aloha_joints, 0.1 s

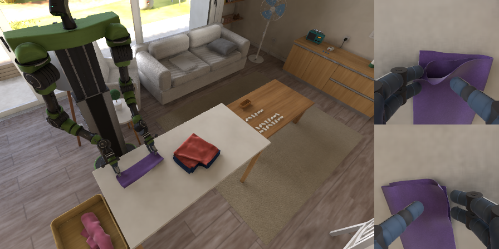R joints -32 -20 93 -60 -35 -105, 412 -107 814, 34 -2 -94, -94 5 -34, 32, tips 0 -25 146, 12 24 146, -12 24 146. L joints -13 -25 96 -51 -20 -122, 407 193 811, 34 3 -94, 94 8 34, 33, tips 0 25 145, 12 -24 147, -12 -25 147. Torso joints 756. Base. Camera 1217 -205 2140, -49 45 -75, 62 78 5
[-0.228, -0.428, 1.677, -0.892, -0.354, -2.121, 0.26, 0.000, 0.025, 0.145, 0.012, -0.024, 0.147, -0.012, -0.025, 0.147, -0.558, -0.349, 1.632, -1.051, -0.605, -1.836, 0.25, 0.000, -0.025, 0.146, 0.012, 0.024, 0.146, -0.012, 0.024, 0.146, 0.756, 0.000, 0.000, 0.000]

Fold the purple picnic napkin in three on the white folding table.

[-0.219, -0.426, 1.728, -0.719, -0.405, -2.305, 0.26, 0.000, 0.025, 0.145, 0.012, -0.025, 0.147, -0.012, -0.024, 0.147, -0.541, -0.345, 1.678, -0.930, -0.633, -1.973, 0.26, 0.000, -0.025, 0.146, 0.012, 0.025, 0.146, -0.012, 0.024, 0.146, 0.756, 0.000, 0.000, 0.000]
